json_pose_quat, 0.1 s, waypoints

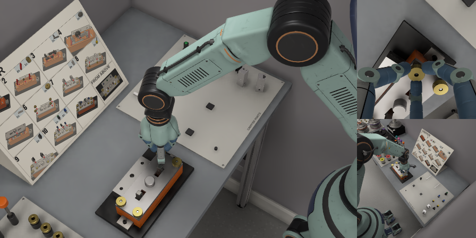R 458 169 75, 0 0 -100, -99 -14 0, 20, tips 0 -18 146, 15 8 146, -16 9 146. Base. Camera 47 704 1153, 32 -49 -81, -83 -56 0
{"arm": {"position": [0.458, 0.169, 0.075], "rotation": [0.002, 0.754, -0.657, 0.000], "gripper": 0.020, "thumb": [0.000, -0.018, 0.146], "index": [0.015, 0.008, 0.146], "middle": [-0.016, 0.009, 0.146]}, "base": [0.000, 0.000, 0.000]}

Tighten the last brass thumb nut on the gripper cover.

{"arm": {"position": [0.459, 0.169, 0.075], "rotation": [0.002, 0.712, -0.702, 0.000], "gripper": 0.006, "thumb": [0.000, -0.010, 0.143], "index": [0.004, 0.002, 0.140], "middle": [-0.004, 0.003, 0.140]}}
